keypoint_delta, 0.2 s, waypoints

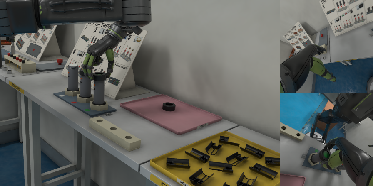R -118 293 1085, -1 100 1, -85 0 -52, 46, tips 15 17 124, 23 78 125, 6 78 125, -10 40 66, -21 39 59. L -550 241 1318, 1 100 0, -46 0 -89, 96, tips 15 12 123, 21 -106 124, 4 -106 125, -13 -107 122, -28 -104 102. Base. Camera 422, 2 31 95, 100 -7 0

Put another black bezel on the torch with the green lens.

R500500499501499494504500507t500498500i500495500m500495500r500500501l500500501 L501499499499501501498501501 B500500500
